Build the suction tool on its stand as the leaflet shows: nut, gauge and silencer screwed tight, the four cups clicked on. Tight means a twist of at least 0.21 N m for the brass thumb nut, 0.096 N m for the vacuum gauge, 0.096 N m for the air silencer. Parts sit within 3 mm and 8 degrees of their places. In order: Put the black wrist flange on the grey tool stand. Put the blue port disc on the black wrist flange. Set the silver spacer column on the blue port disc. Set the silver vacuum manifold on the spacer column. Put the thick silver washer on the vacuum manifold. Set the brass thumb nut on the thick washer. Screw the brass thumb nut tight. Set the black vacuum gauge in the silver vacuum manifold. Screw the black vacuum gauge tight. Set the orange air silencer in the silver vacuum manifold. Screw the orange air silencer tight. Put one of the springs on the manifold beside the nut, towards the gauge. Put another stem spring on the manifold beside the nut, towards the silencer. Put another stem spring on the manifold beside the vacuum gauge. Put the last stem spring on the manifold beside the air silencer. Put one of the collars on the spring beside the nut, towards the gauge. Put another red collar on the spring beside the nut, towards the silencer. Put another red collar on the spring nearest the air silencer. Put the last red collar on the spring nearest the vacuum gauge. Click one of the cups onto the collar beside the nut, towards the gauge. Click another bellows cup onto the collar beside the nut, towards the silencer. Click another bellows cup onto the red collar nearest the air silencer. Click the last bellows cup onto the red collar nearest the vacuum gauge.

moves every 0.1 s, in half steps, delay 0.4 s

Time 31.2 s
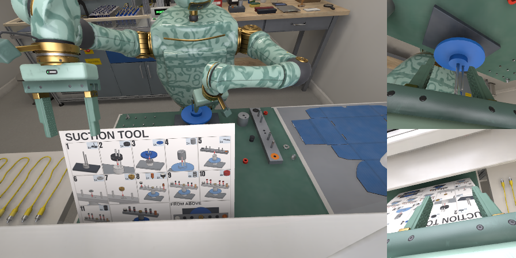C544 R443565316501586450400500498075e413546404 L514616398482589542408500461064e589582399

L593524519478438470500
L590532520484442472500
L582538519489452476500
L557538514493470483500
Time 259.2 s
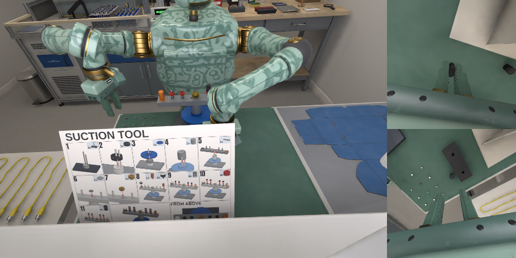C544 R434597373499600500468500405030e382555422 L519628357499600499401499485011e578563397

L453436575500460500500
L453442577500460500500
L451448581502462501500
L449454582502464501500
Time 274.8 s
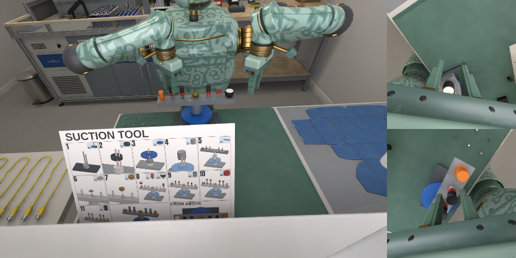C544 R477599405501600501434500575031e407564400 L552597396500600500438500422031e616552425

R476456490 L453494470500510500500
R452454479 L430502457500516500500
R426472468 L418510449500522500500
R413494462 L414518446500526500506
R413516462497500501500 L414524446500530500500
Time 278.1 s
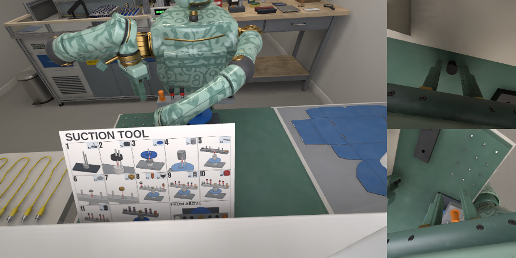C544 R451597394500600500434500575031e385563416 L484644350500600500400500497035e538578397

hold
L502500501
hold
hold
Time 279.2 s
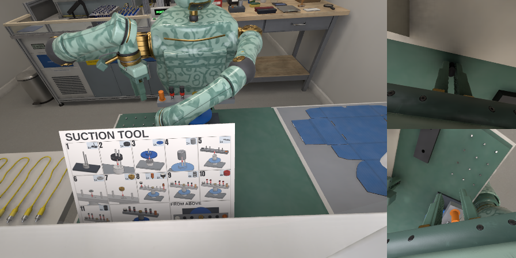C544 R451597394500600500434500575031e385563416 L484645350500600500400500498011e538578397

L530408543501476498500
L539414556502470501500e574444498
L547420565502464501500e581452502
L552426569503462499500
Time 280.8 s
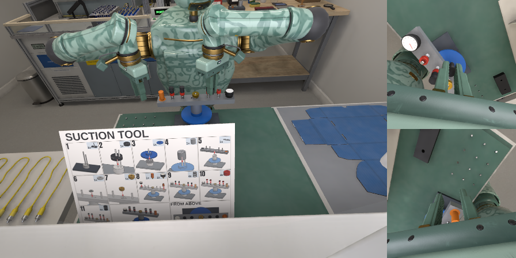C544 R451597394500600500434500575031e385563416 L519596398499600499434498425011e591547408

hold
hold
L497506503
L496512505502500501500
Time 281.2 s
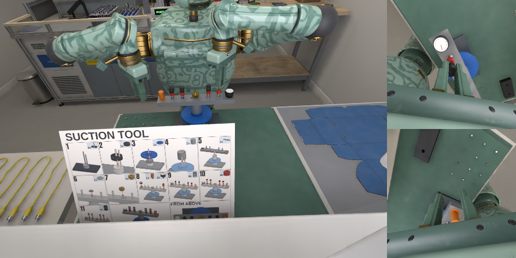C544 R451597394500600500434500575031e385563416 L524596405500600499438499422013e595548409

L496514505
L499512504
L501512503
L502512501
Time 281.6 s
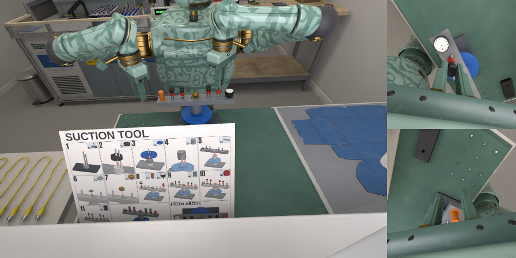C544 R451597394500600500434500575031e385563416 L523597406500600500438500422016e594549408

L500512500
L500514500
L499512502
L499516502
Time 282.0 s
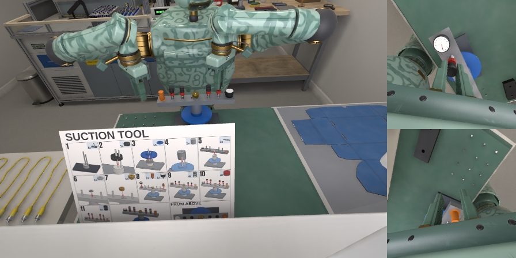C544 R451597394500600500434500575031e385563416 L523600406500600500438500422017e595551408

hold
hold
L500510500
L500504500
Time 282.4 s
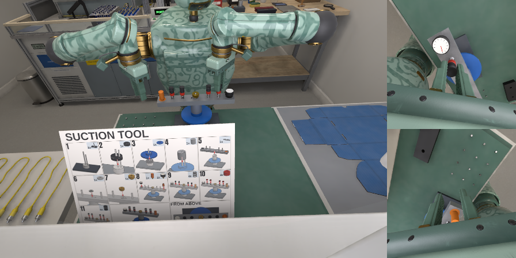C544 R451597394500600500434500575031e385563416 L523601406500600500438500422017e595551407

L500498500
L499494502
L499492502
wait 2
L499492502500500500514
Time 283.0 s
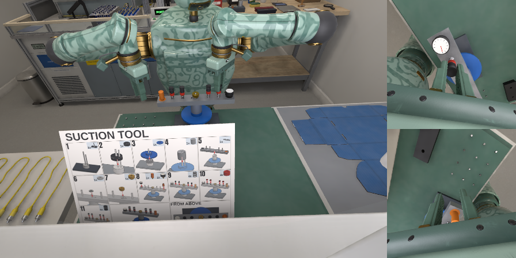C544 R451597394500600500434500575031e385563416 L523601406500600500438500422017e595551407

hold
hold
hold
hold
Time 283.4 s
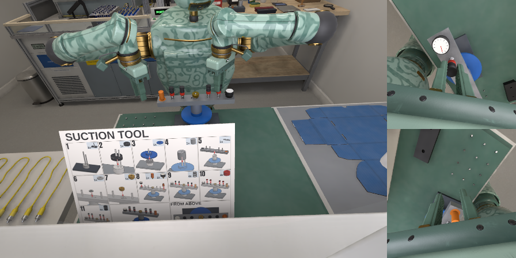C544 R451597394500600500434500575031e385563416 L523601406499600500437500422030e595551407

hold
L502482501
L506466500
L533456494
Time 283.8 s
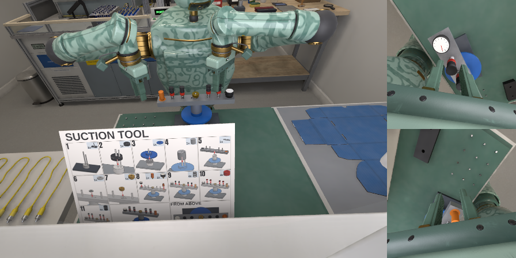C544 R451597394500600500434500575031e385563416 L523601406500600500437500422031e594551408

L567456487
L594468481
L606484477
L610498476499500497500
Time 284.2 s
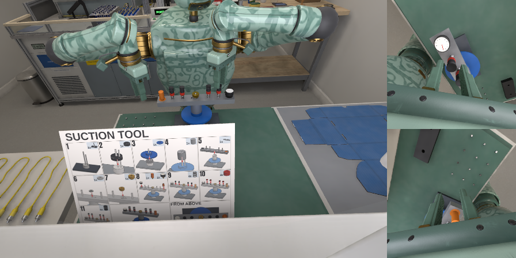C544 R451597394500600500434500575031e385563416 L526595405500600500437500422031e597548411

L610506478
L608514477
L599522479
L570528484
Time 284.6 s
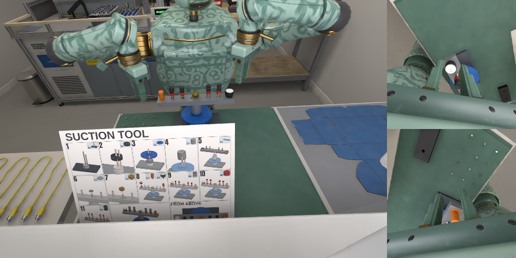C544 R451597394500600500434500575031e385563416 L547591401499600500437500422031e614549424

L538528491
L516518497
hold
hold
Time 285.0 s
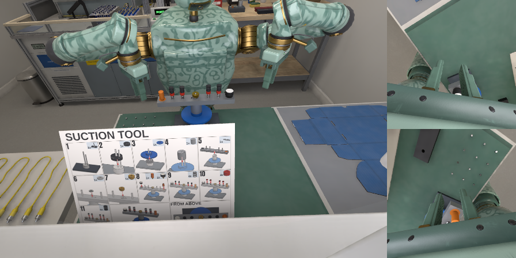C544 R452597394500600500434500575031e385563416 L567595396499600500437500422031e625556435

hold
hold
hold
hold
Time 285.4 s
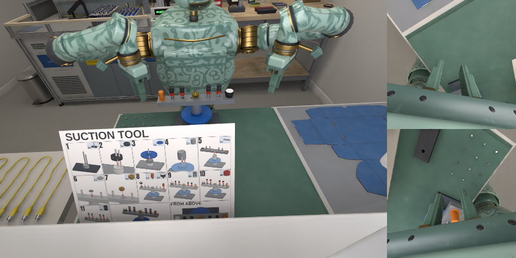C544 R451597394500600500434500575031e385563416 L569597396500600500437500422031e626557436

hold
hold
hold
hold
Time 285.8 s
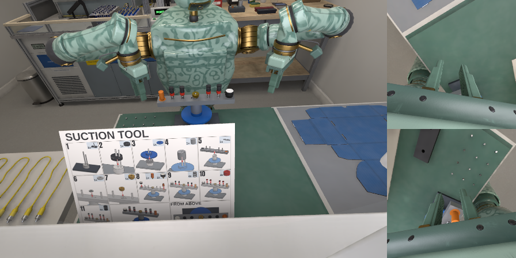C544 R451597394500600500434500575031e385563416 L569597396500600500437500422031e626557436

hold
hold
hold
hold
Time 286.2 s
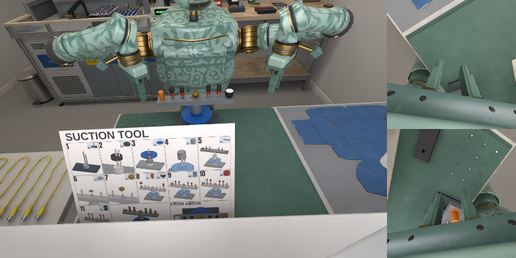C544 R451597394500600500434500575031e385563416 L569597396500600500437500422031e626557436

done
